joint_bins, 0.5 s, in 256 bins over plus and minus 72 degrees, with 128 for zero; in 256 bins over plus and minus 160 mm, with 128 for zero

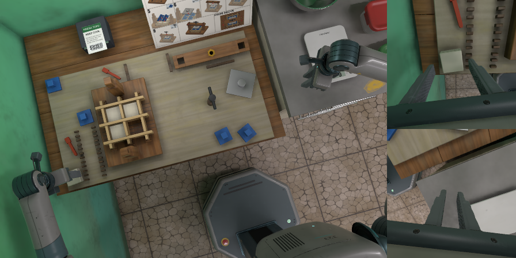R joints 86 44 -76 105 -90 101 3, 594 -241 165, 0 0 -100, 84 -53 0, 24. L joints 71 79 -70 75 86 -89 0, 521 710 83, 0 0 -100, 7 -100 0, 76. Torso joints 722. Base. Camera 452 236 1199, 9 -3 -100, -30 -95 0

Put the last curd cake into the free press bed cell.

128 128 128 128 128 128 128 48 122 127 126 126 128 135 128 151 128 128 128 128
